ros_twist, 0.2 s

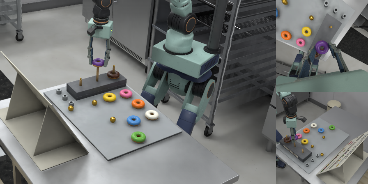R 469 -149 154, 0 0 -100, 43 -90 0, 53. Base. Camera 1871 941 1098, -72 -45 -52, -57 81 9

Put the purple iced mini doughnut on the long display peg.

twist: {linear: {x: 0.000, y: 0.000, z: -0.013}, angular: {x: 0.00, y: 0.00, z: 0.00}}
gripper: {position: 0.052}
cmd_vel: {linear: {x: 0.000, y: 0.000}, angular: {z: 0.00}}
